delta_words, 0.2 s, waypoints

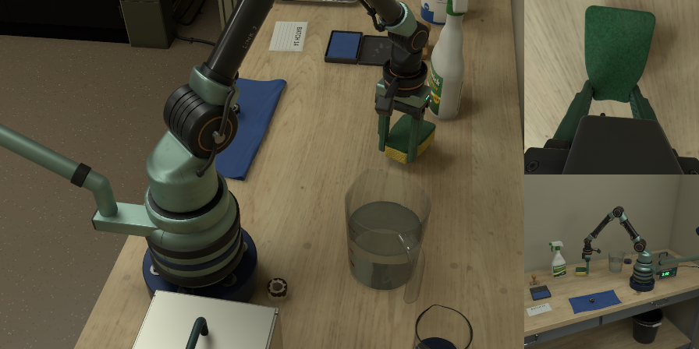R 186 782 878, 0 100 0, 81 0 -58, 44. Camera 825, -5 69 73, 100 7 0

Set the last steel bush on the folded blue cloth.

R left 9 down 3 away 6 cw 7 close 2
